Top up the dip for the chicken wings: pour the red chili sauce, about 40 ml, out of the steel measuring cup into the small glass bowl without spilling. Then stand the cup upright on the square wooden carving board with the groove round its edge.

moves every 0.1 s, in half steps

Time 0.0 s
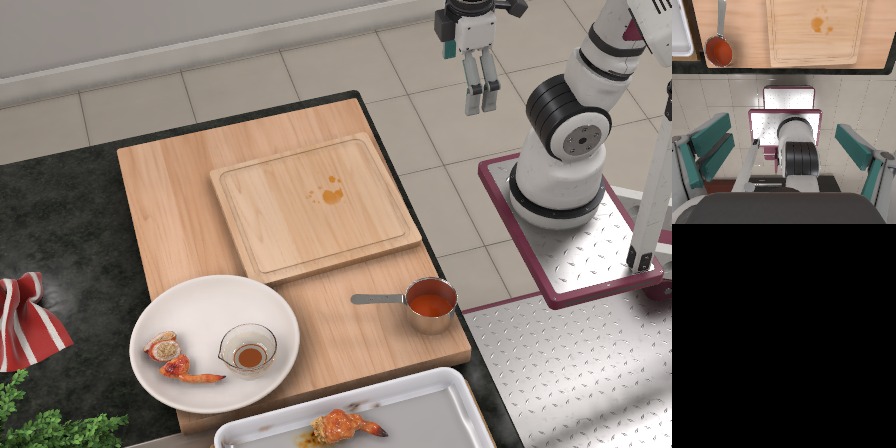C548 R540775572500600500472500596120e620725607

R501498501500500500488
R500500497499496501500
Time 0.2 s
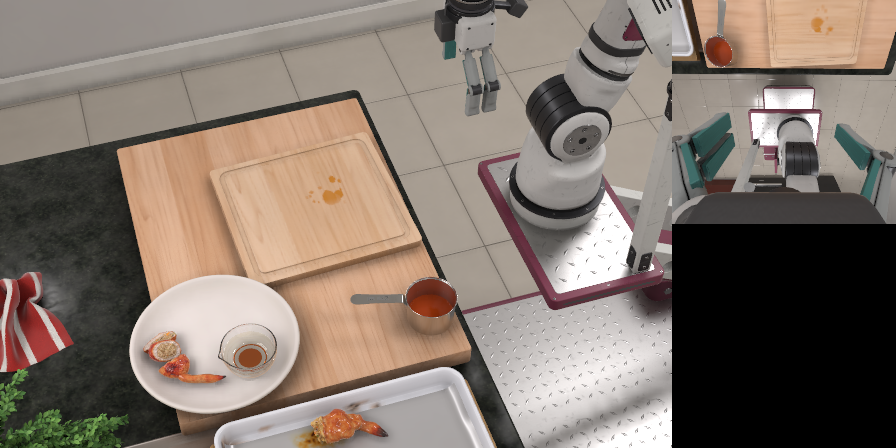C548 R540776572500600500472500596114e620725607

R499504493499490501500
R495514486498480504500
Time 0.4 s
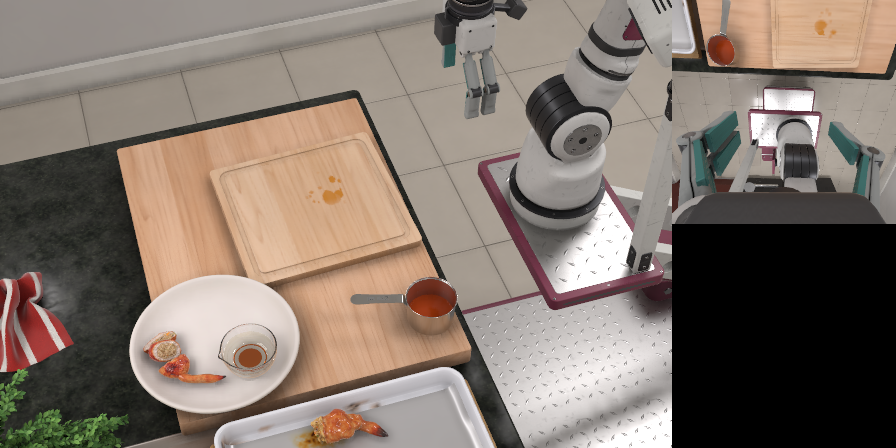C548 R540777570499600499467501594108e620725607

R492524475495466507500
R491534465492454509500
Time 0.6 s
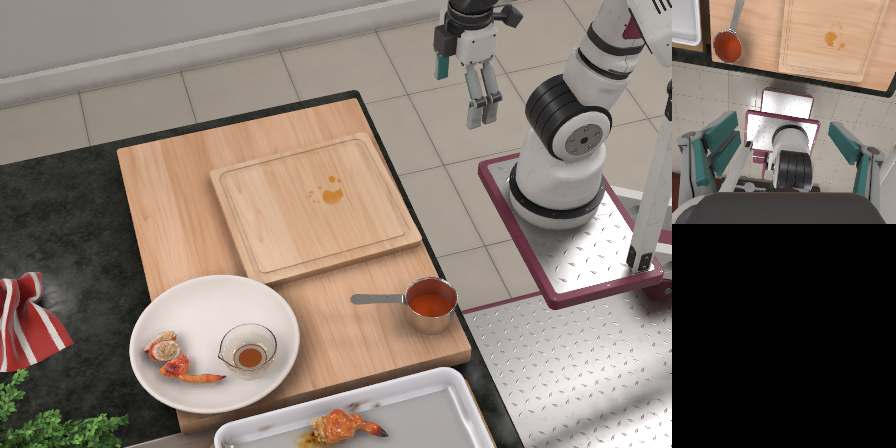C548 R539779568498600498457501590108e619725608

R487542458492446512500
R486546457492442512500
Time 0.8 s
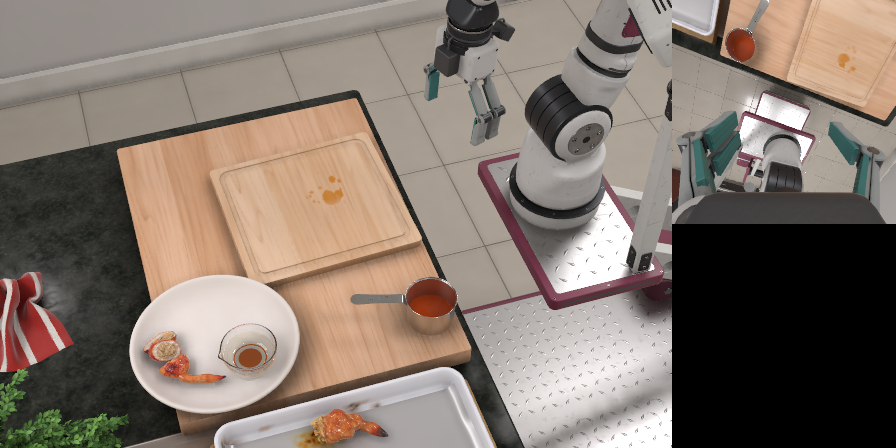C548 R537786562494600493435501576108e618725610

R484546455488442511500
R484542455487444509500
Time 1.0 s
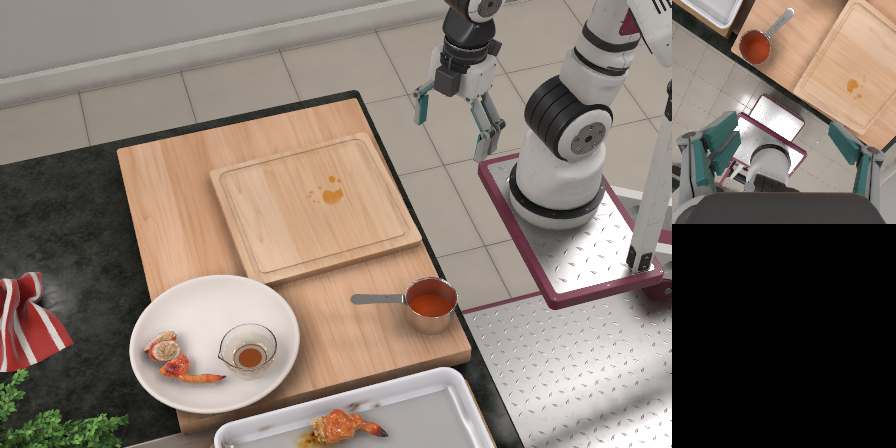C548 R536790558493599489424501564108e615724611

R484542452487442509500
R484542452485440508500
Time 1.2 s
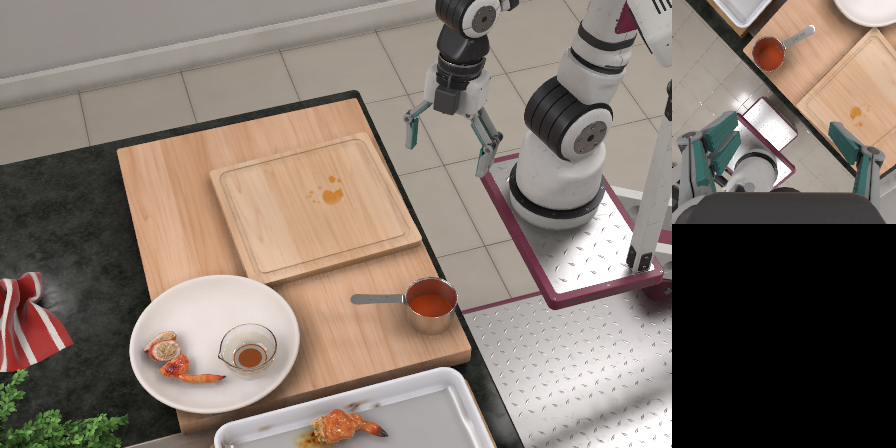C548 R533796551493598481409502541108e611723612

R487542453484440506500
R489542454484442503500
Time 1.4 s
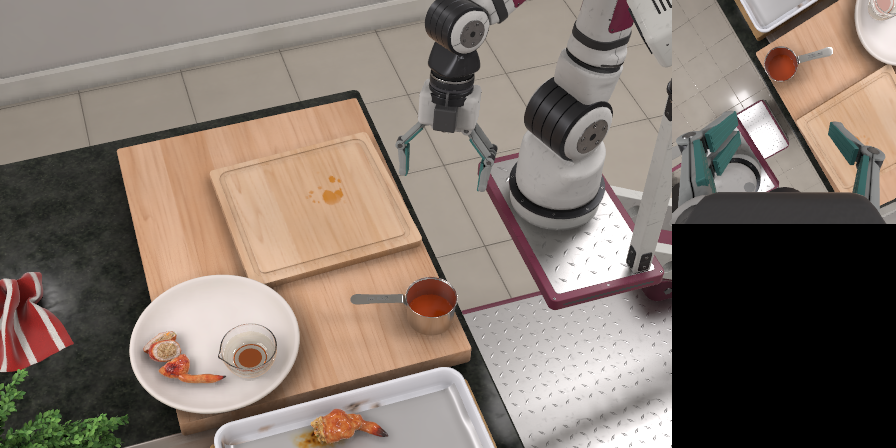C548 R532801546497597475402502519108e606722611

R490540455486444502500
R488542457484444501500
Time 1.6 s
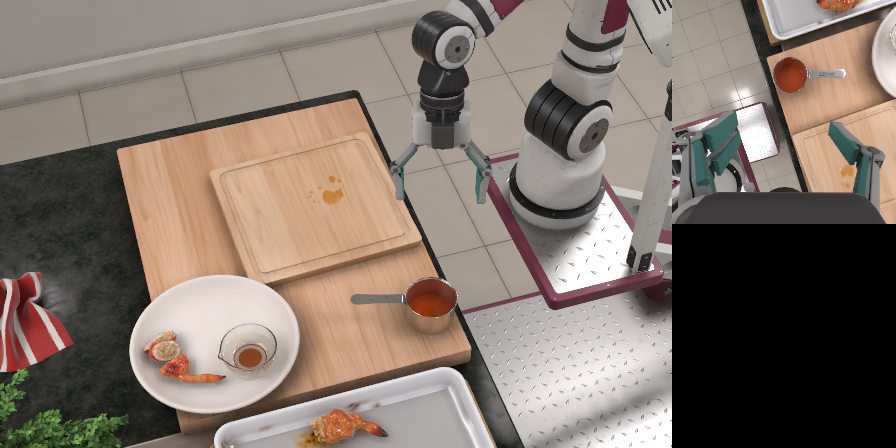C548 R531805542501596471400502503108e599721609

R488542457483442499500
R487542455485442498500
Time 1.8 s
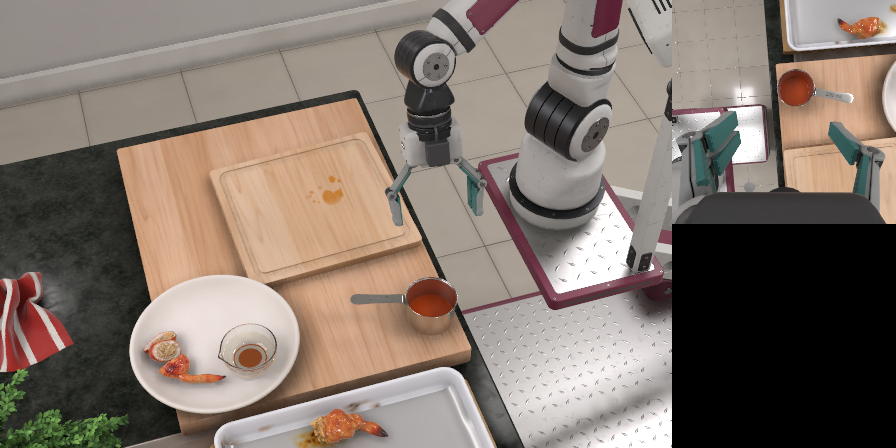C548 R530810537509594466402502480108e592720604

R488540457486444496500
R490544455486442494500
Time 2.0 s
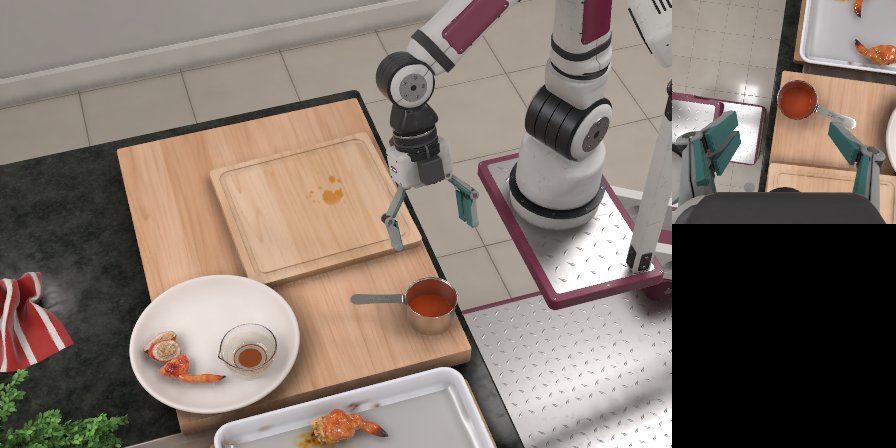C548 R528815532518592465409502459108e584720597

R488544457486442494500
R488540460486446494500
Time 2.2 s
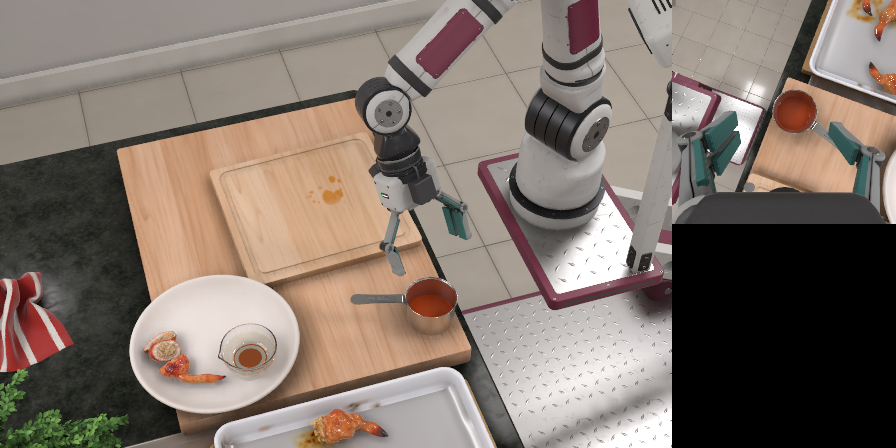C548 R527821526531589466424502435108e574722589

R489534467489454494500
R493524477493466495500
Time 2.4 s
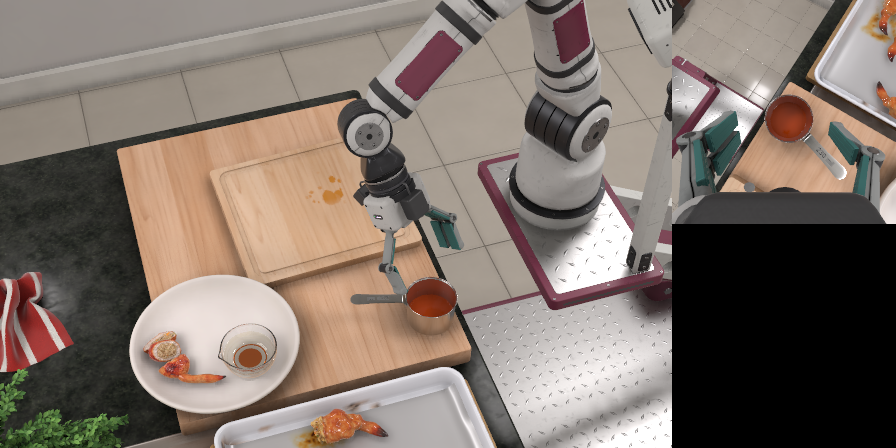C548 R525825523539587469435501424108e566724582

R497516484495476497500
R500506492496488498500
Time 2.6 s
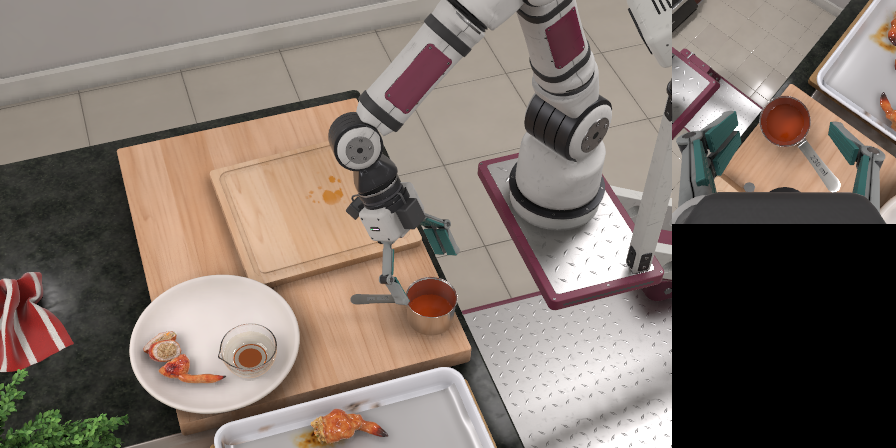C548 R525827521542586471441501419108e562726579

R501498499
hold
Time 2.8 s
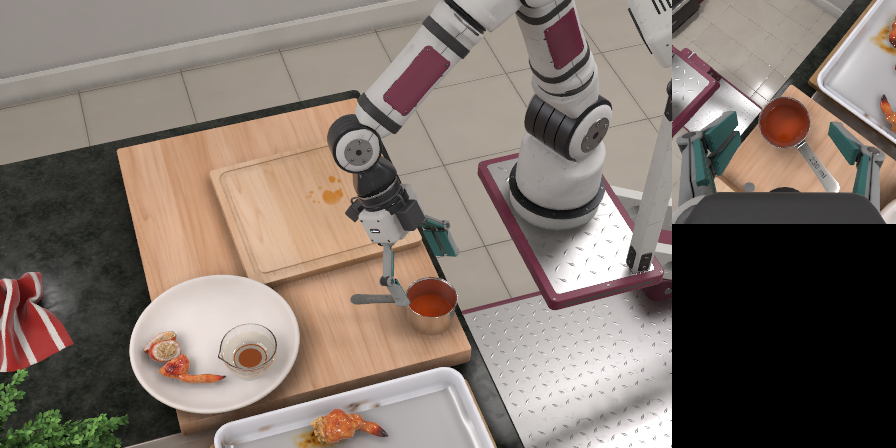C548 R525827521542586470442501419108e561726578

hold
R501496501500500500500
hold
R501498501
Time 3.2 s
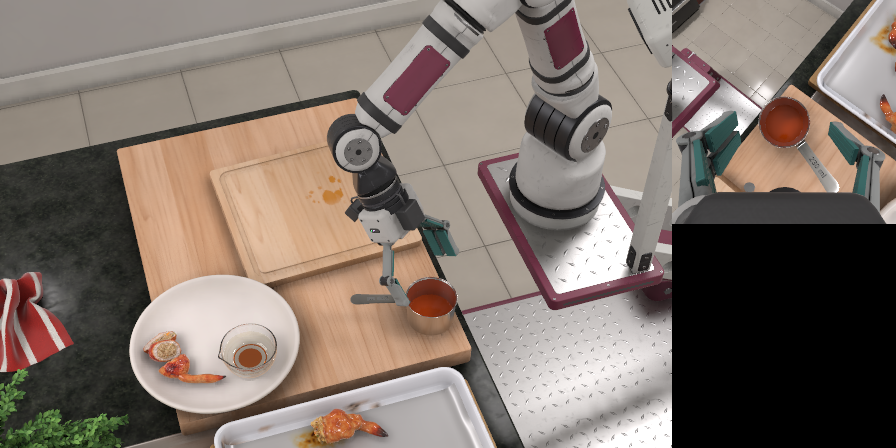C548 R525827521542586470442501419108e562726578

R503504500
R504512499
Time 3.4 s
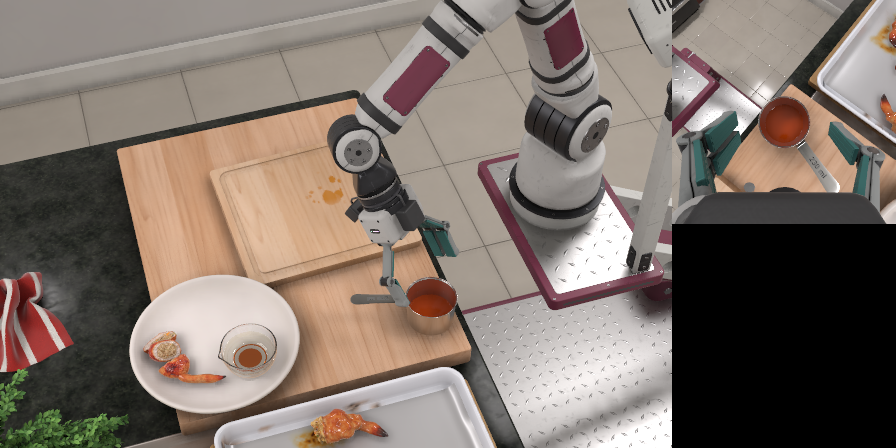C548 R525828521542586470442501419108e561726578

R506524498
R509534495
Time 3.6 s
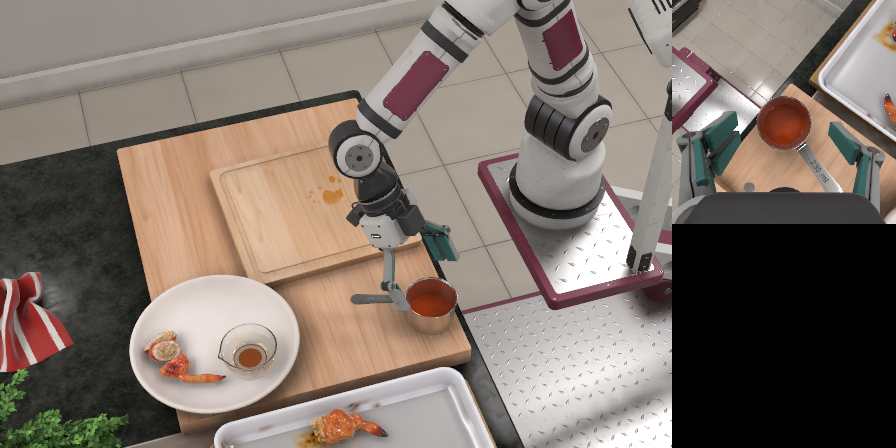C548 R525829521542586470442501419108e560727577

R510542494
R513542494
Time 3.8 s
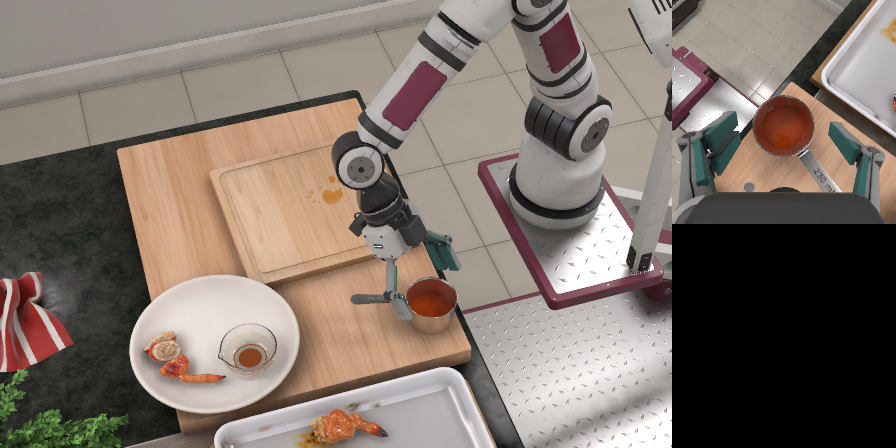C548 R526836519542586470442501419108e558728575

R512538495
R509528495
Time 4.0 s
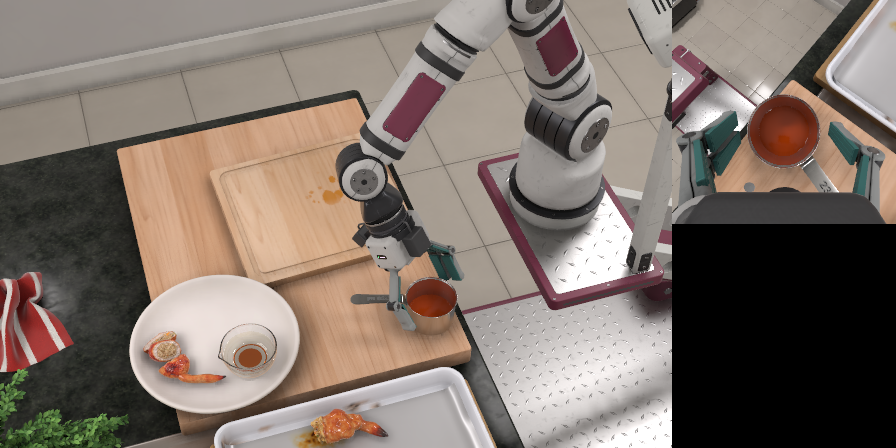C548 R528840519543586470442501419108e556729573

R506516498
R506506500
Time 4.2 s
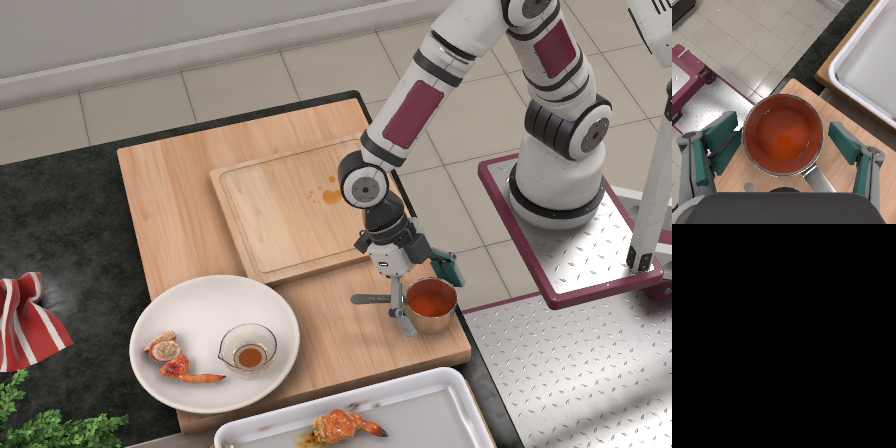C548 R528843518542586471442501419108e555730572

hold
R501498501
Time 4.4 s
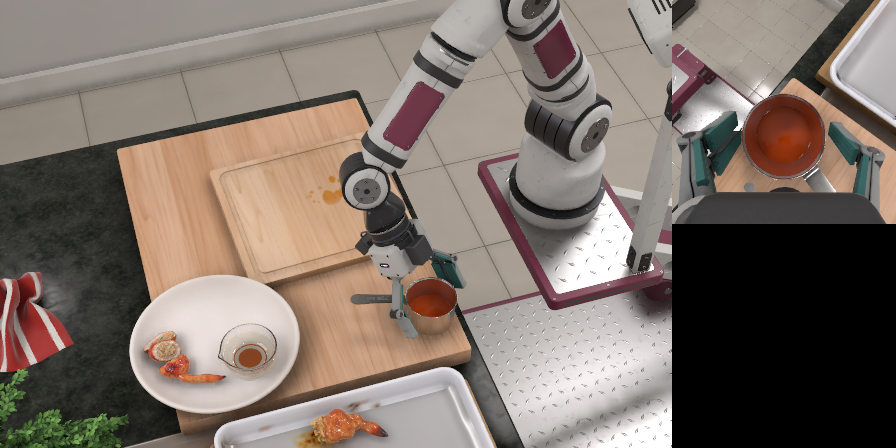C548 R529843518542586470442501419108e555730572

hold
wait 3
R501494501
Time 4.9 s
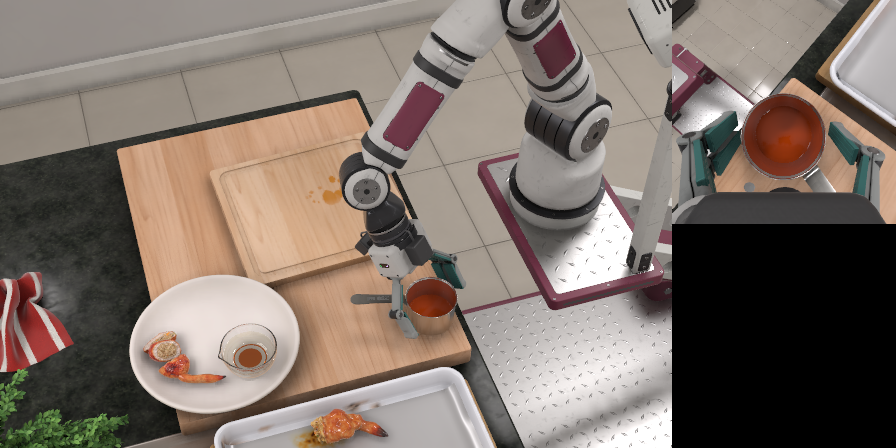C548 R528843518542586470442501419108e555730572

R503492503
hold
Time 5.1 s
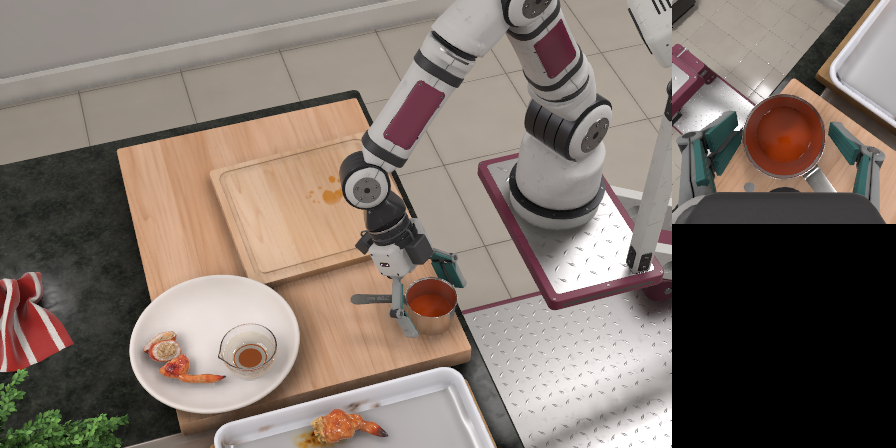C548 R529843518542586470442501419108e555730572

hold
hold
R501496501500500500460
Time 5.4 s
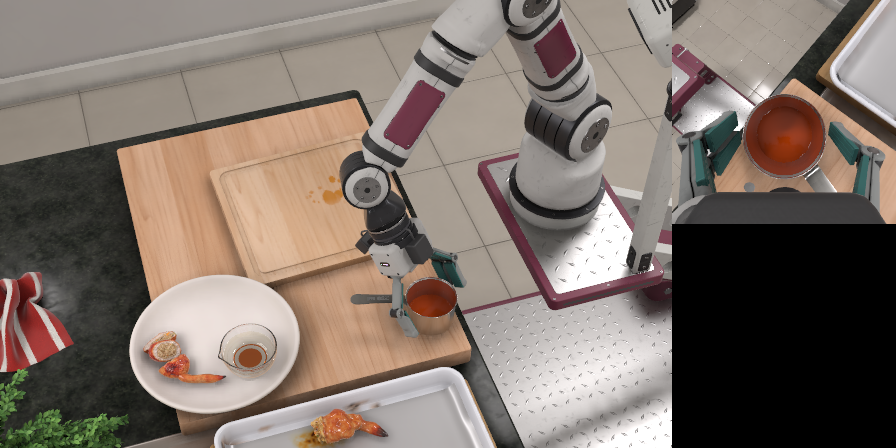C548 R529843518542586470442501419108e555730572

R501496501500500500460
R501496501500500500460
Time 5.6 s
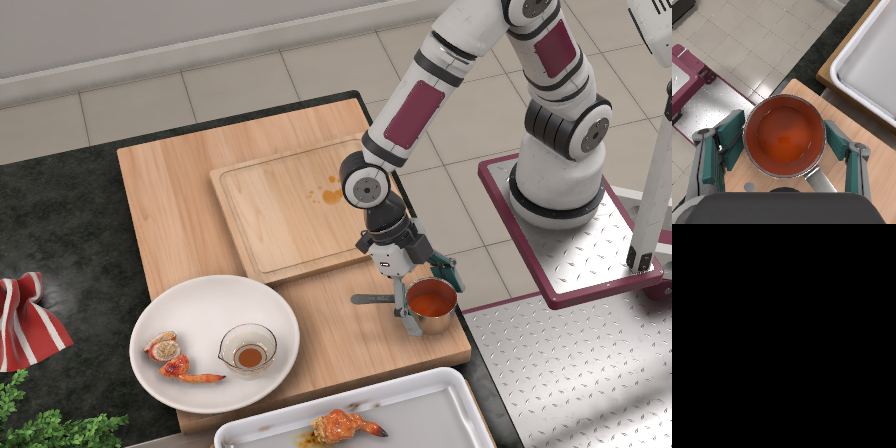C548 R529843518542586471442501419082e555730572

R501496501500500500466
hold
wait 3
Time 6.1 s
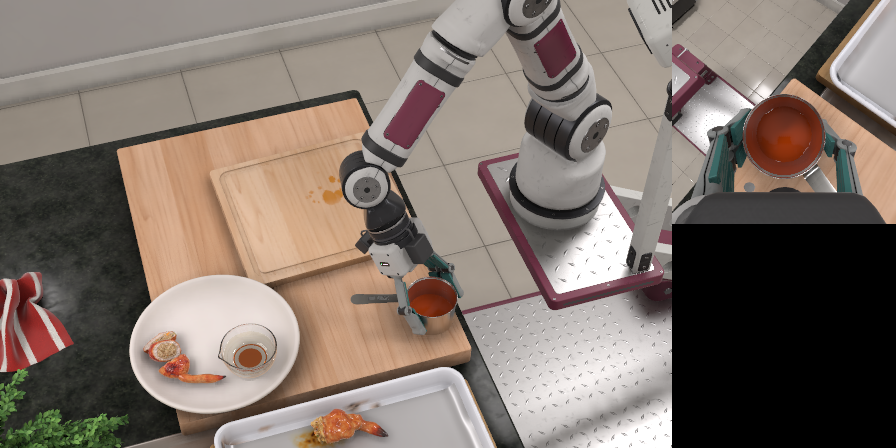C548 R529843518542586470442501419077e555730572

R501488501
R501476501
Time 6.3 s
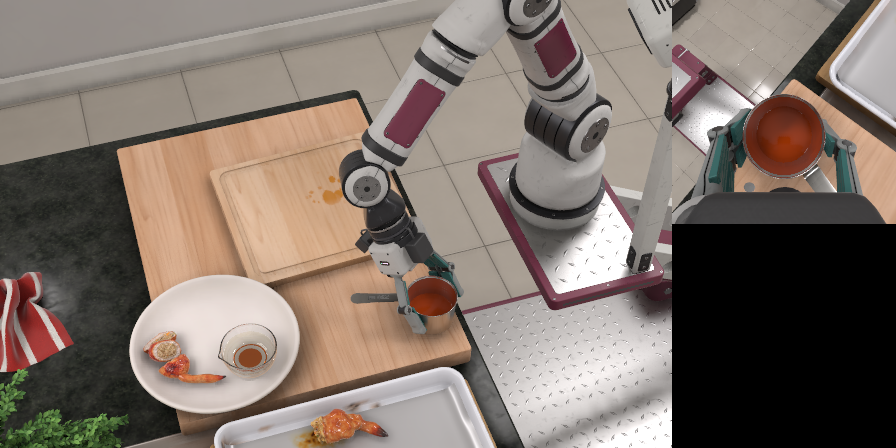C548 R529842518542586471442501419077e556730573

R501456499
R497440497
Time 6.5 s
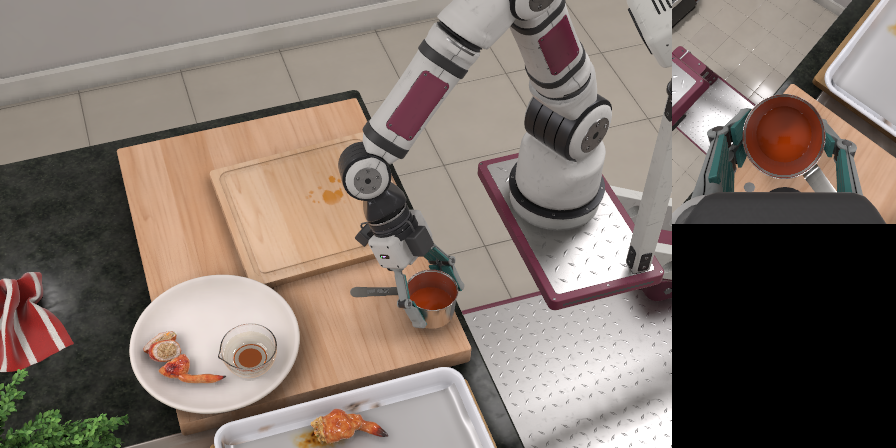C548 R528837518542586471442501419077e558728574

R485434498501502501500
R470440497503504503500
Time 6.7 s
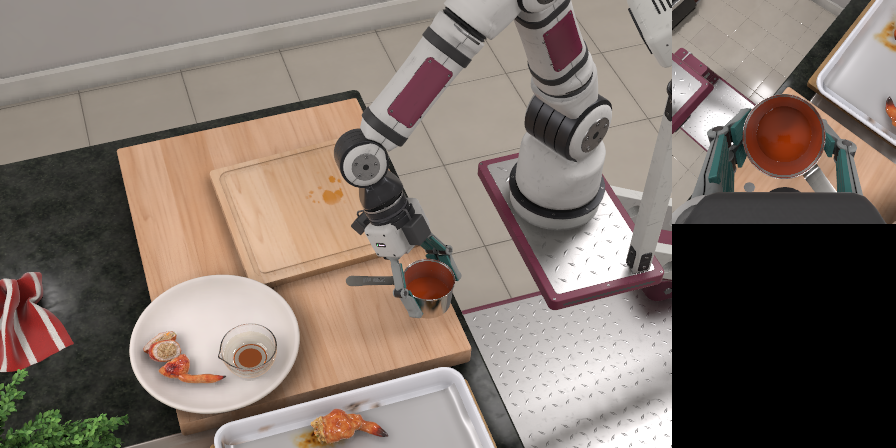C548 R526830518541586471441501420077e560727576

R449454497504506507500
R428472497506508510500
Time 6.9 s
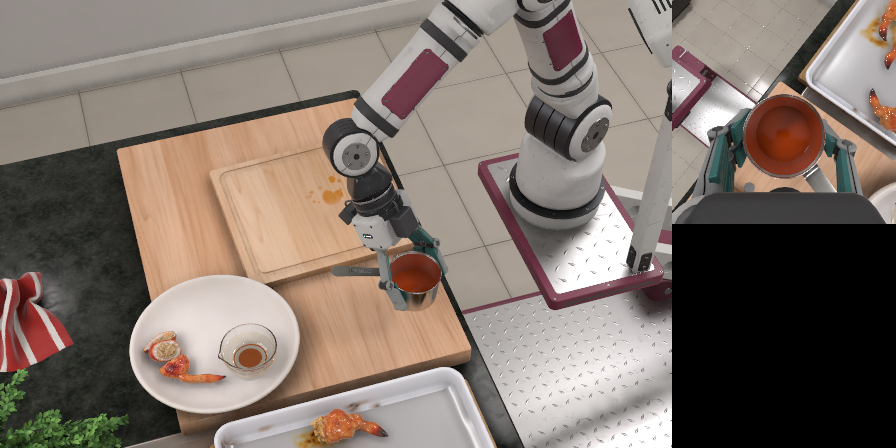C548 R521826517539588471439501421077e560727577

R412486495509510510500
R404494494512512513500
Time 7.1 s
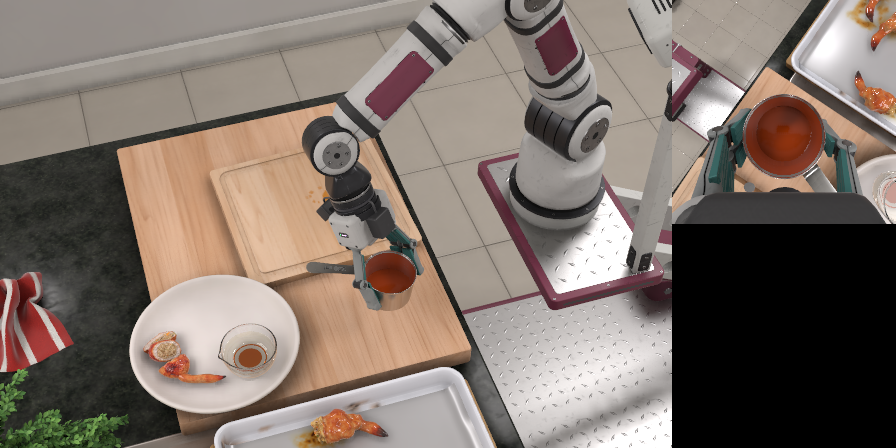C548 R512825517534590473436501423077e557729574

R400494496513514518500e468524464
R401494494513514518500
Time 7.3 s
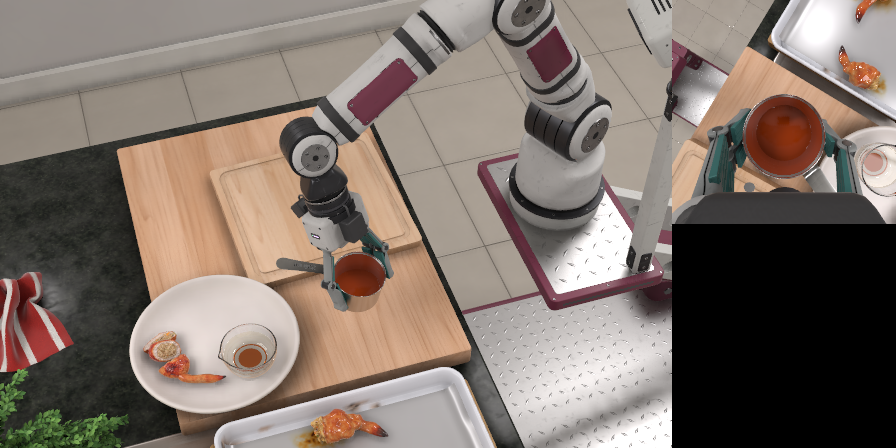C548 R498825516526594477431501427077e553731570

R401494494516512518500
R398496497517512519500
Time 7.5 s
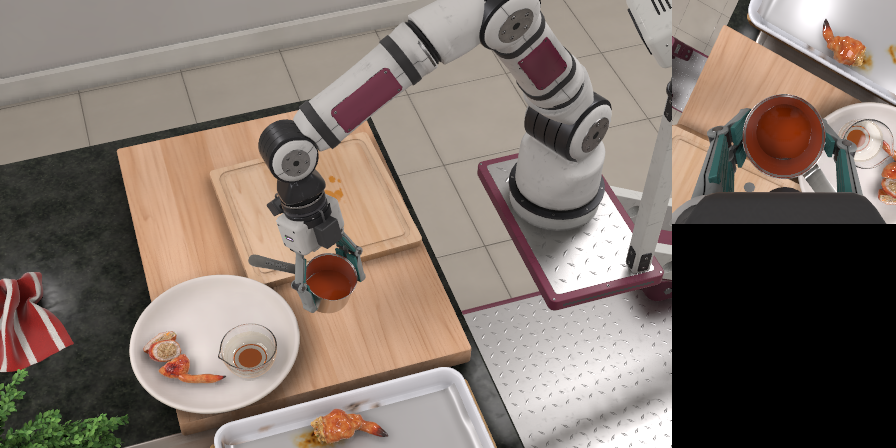C548 R486825515519597483428502430077e549735566

R400496498517514519500
R401496500520514520500
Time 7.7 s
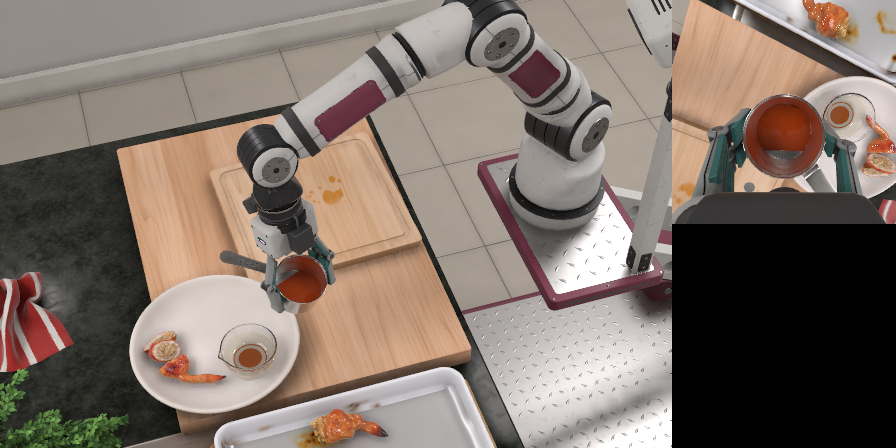C548 R475825515512599489424502435077e544739562

R400496498520512520500
R401494497520512520500
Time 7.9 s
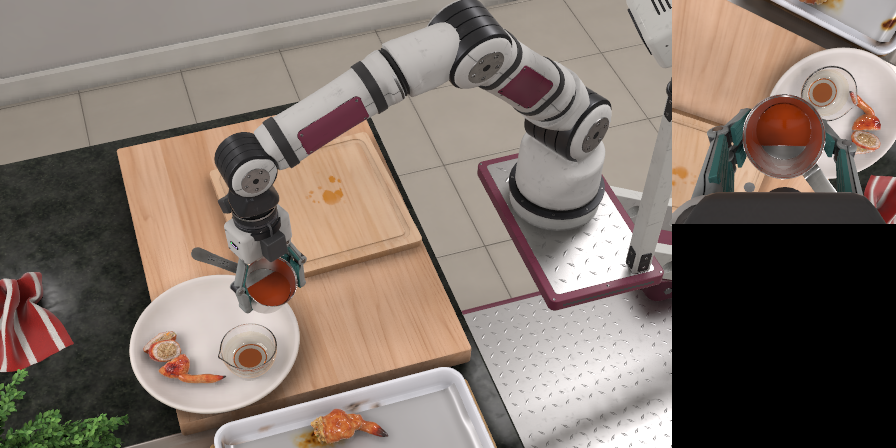C548 R464825514505600496421501438077e539745558

R411494499520512517500e459560454
R422496500519510515500e461560457
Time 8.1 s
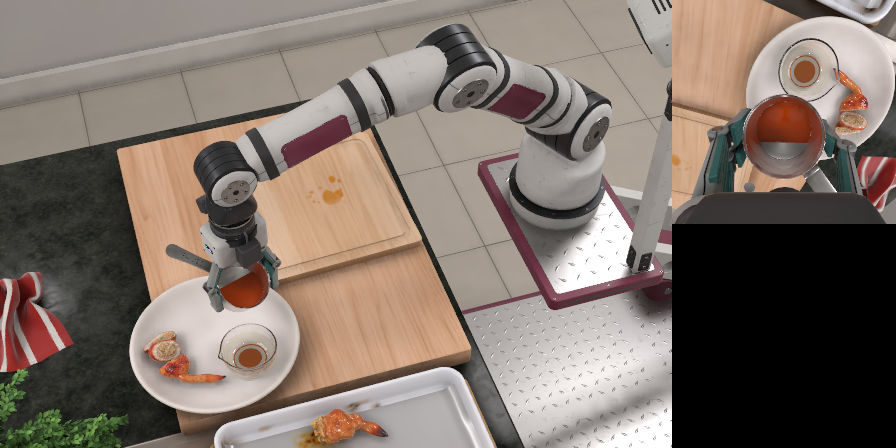C548 R454824514499600504419502442077e534751553

R446498500513506512500e470546473
R470496500507502507500e482528486
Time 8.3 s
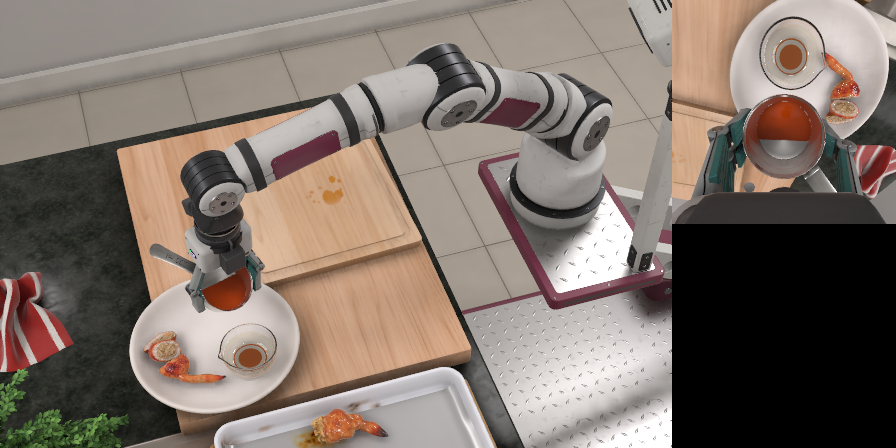C548 R449825514496600509418501443077e530757549

R486496499
R497494500500500503500
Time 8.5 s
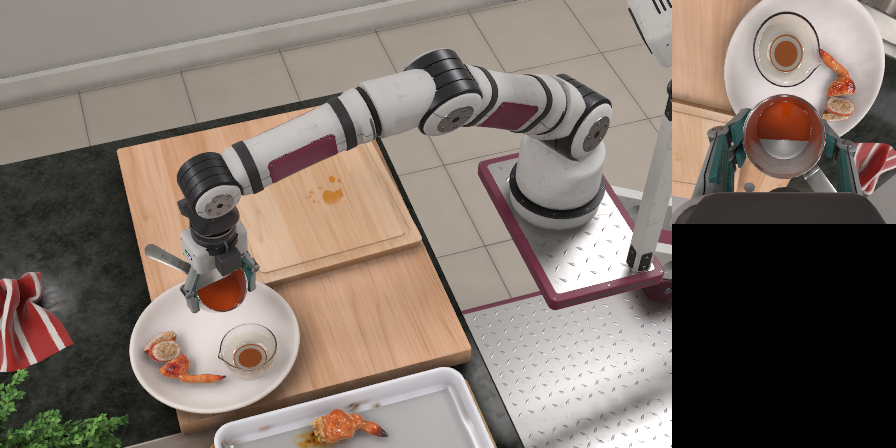C548 R448824514495599509418501443077e529759549

hold
hold
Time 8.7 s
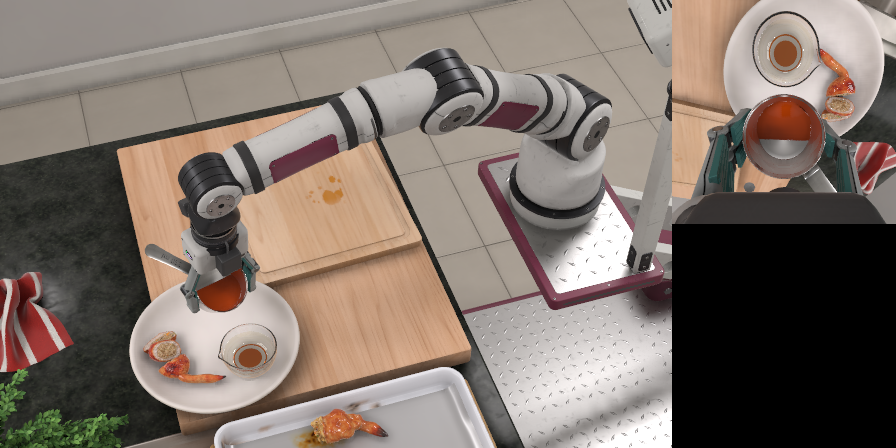C548 R448824514494599509417500444077e529758549

R503496497503500500500
R506496492505500503500
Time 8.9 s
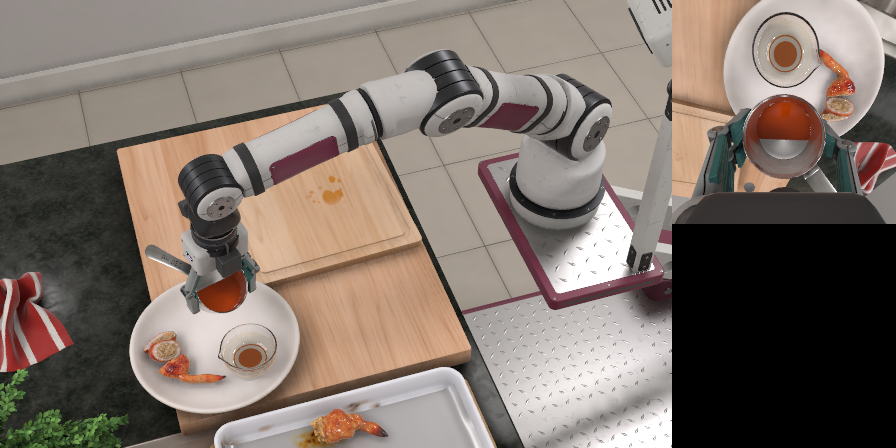C548 R448824513494599510417501444077e529759548

R511496485511500509500
R512494481516500512500
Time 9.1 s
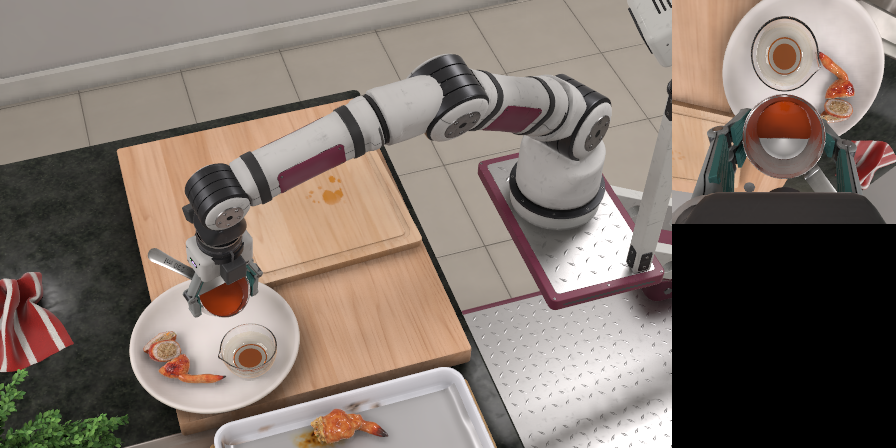C548 R449824511490598515418500443077e531759546

R513496478519500512500
R510496481520500514500
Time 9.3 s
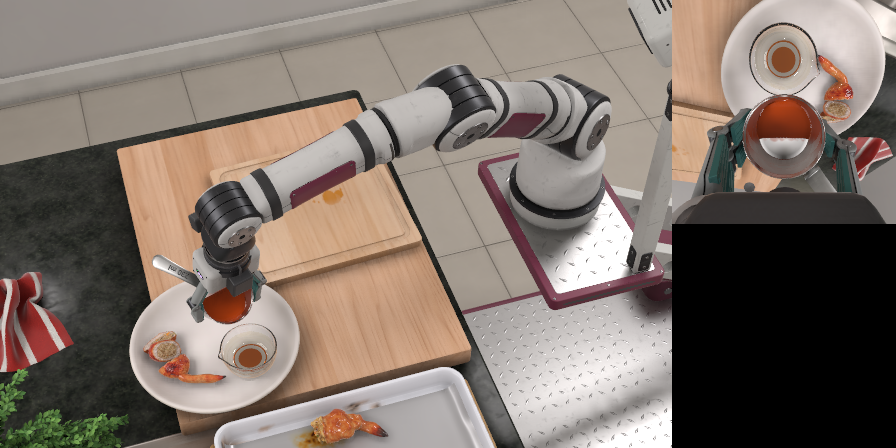C548 R450825509485596522417500444077e533760542

R508494488518500514500
R506496495515500511500
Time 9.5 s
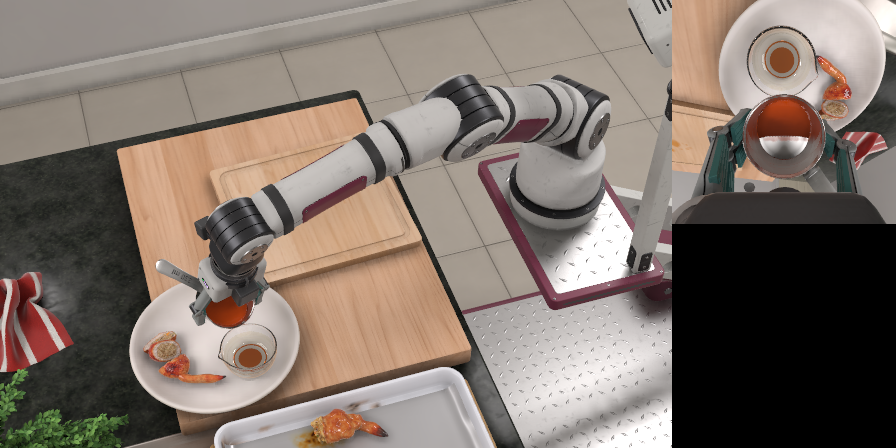C548 R451825507481594529417500444077e536762539

R504496499516500509500
R504496499515500511500
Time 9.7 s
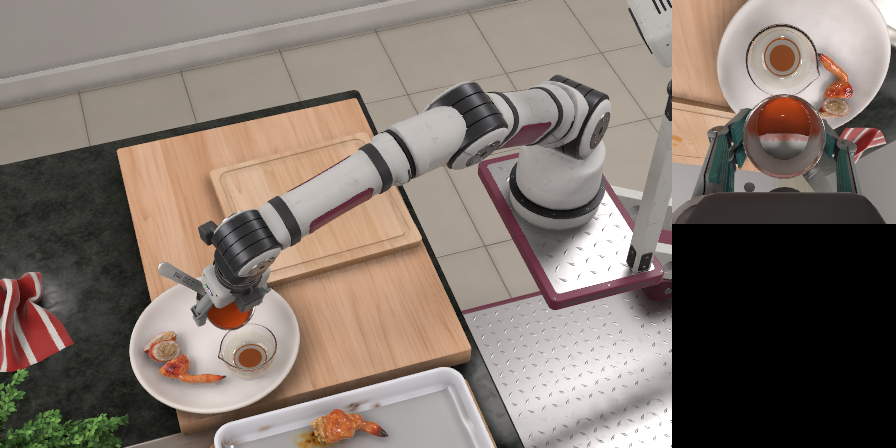C548 R451825507477591534417500444077e537763536

R507496499515500511500
R506496500515502511500
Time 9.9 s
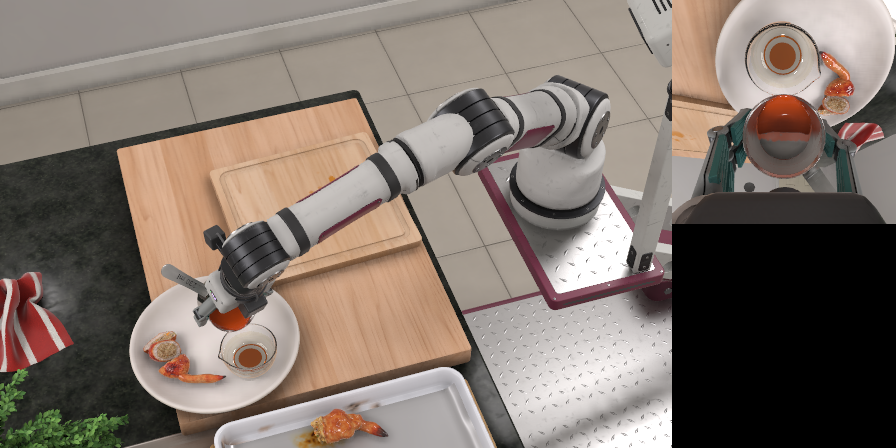C548 R451825507474588539417500444077e539764534

R504496499515500511500
R504496499514500509500
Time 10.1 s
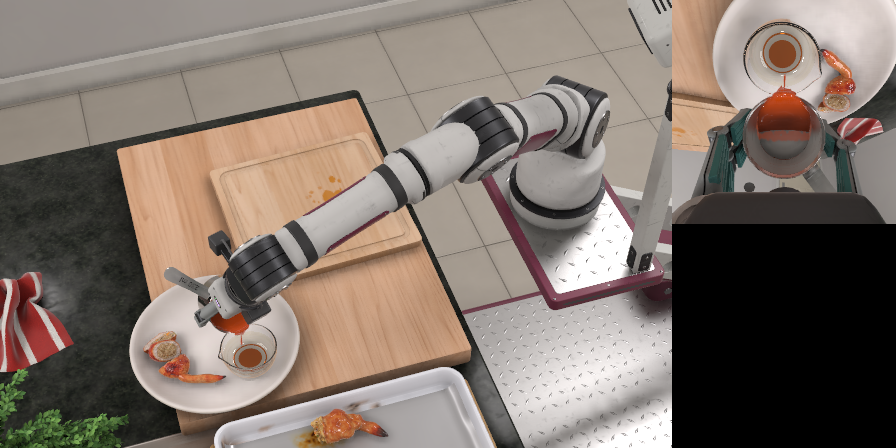C548 R452825506470585544417500444077e541766532

R506496498514500509500
R503496497515500511500
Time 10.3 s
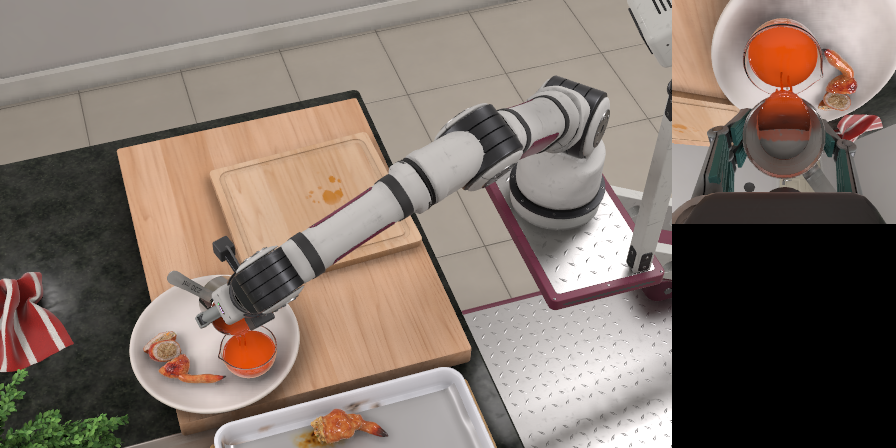C548 R452825506468582547417500444077e542767530

R503494497515500511500
R503496497515500511500
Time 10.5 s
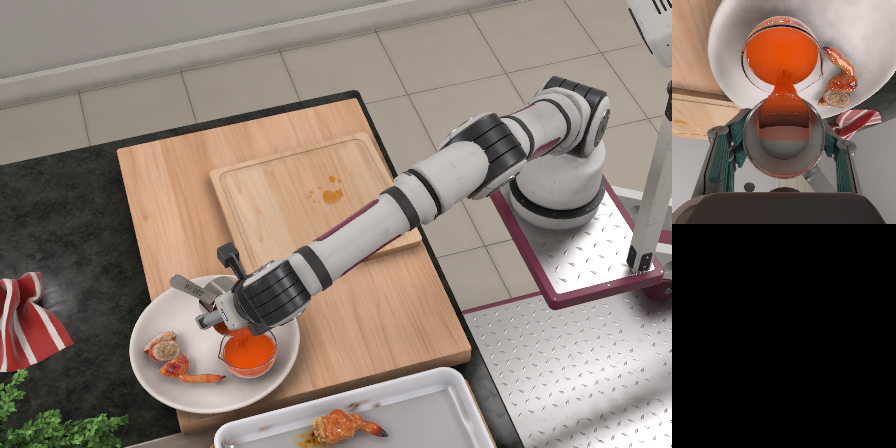C548 R452825505464577553417500444077e543769527

R506496498515500511500
R506494498515500511500
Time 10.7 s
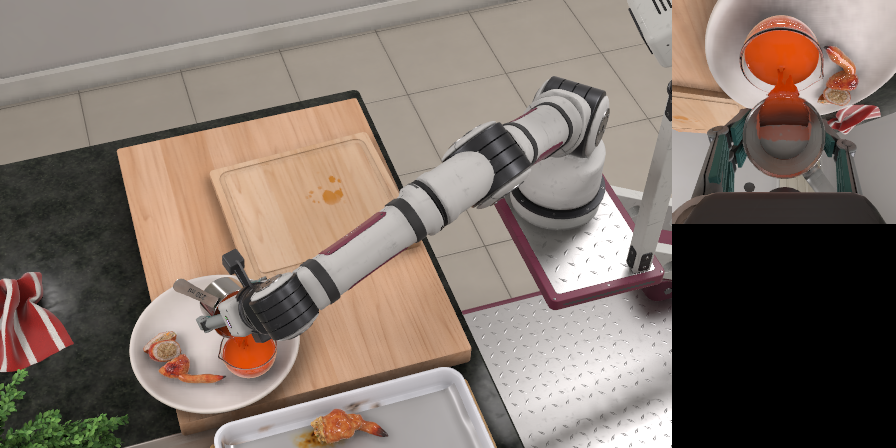C548 R453825505461572558417500444077e545771525

R503494497514500509500
R503494497514500509500
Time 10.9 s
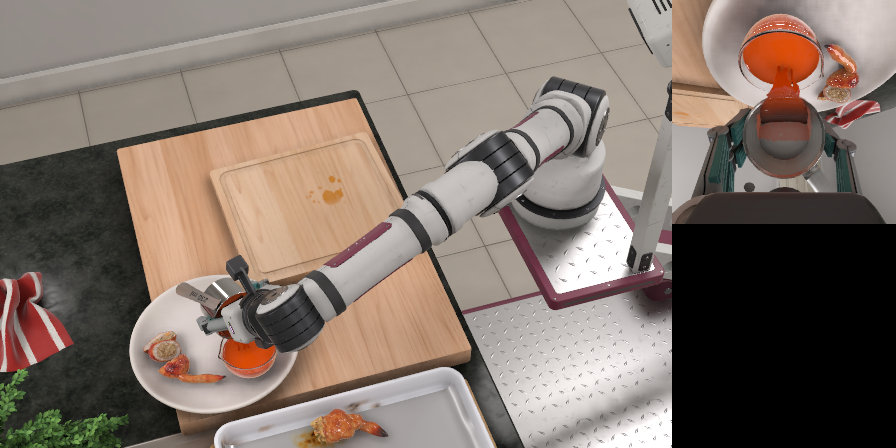C548 R453825504459568560417500444077e545774523

R504494499515500511500
R507494499515500511500
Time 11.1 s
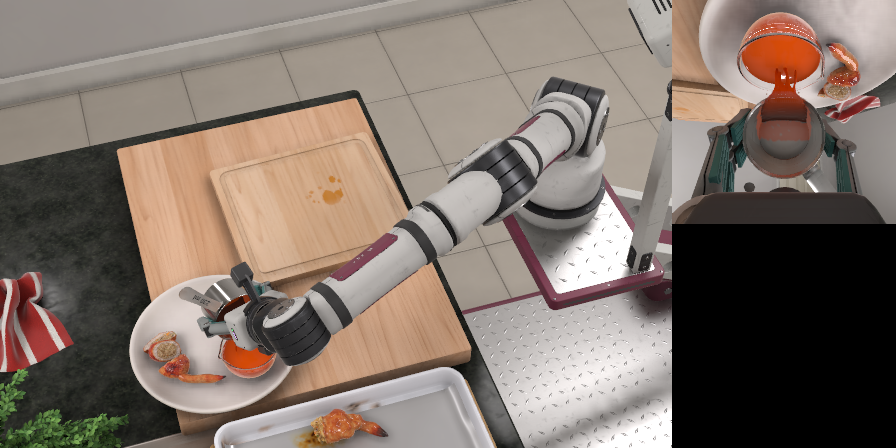C548 R453824504456562565417500444077e547776521

R506494498516500509500
R504494496518500511500
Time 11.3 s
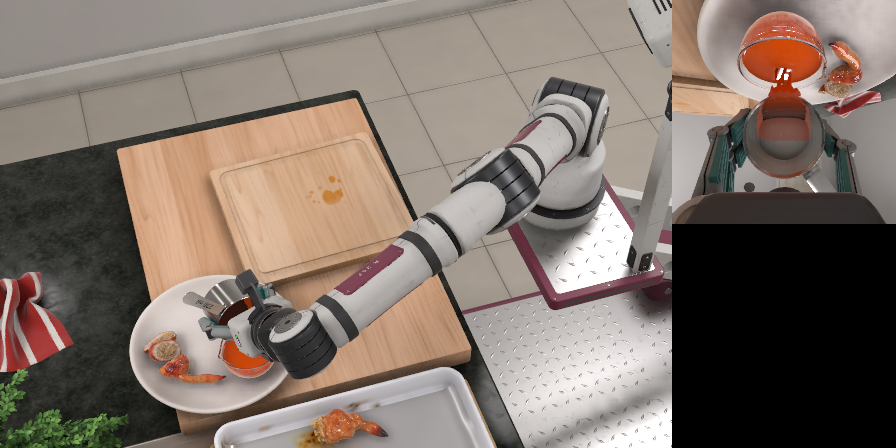C548 R453824503454556569417500444077e548779519

R506494495518500514500
R507494496518500514500
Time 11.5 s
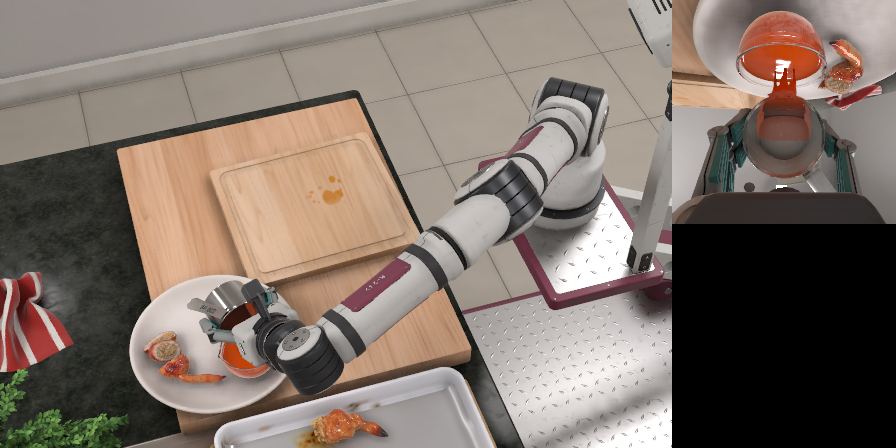C548 R454824502451549572417500444077e549782517

R507494496520500514500
R507492493522500515500
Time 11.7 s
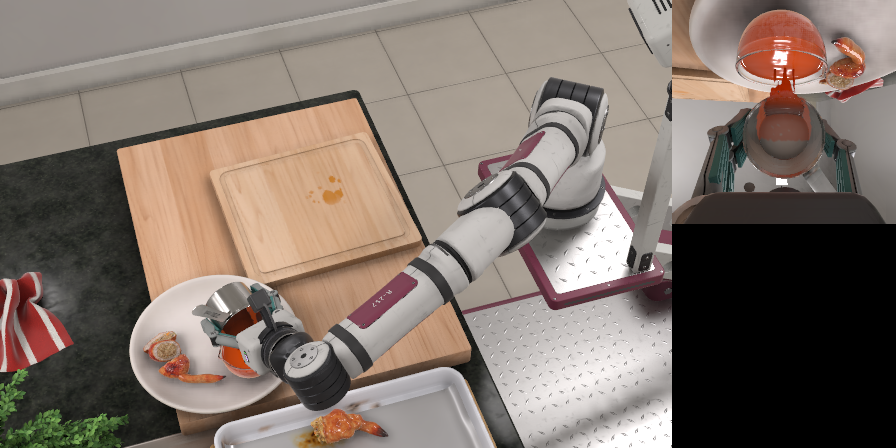C548 R455824501448540576417500444077e550785515

R507494493522500515500
R507494493520500514500
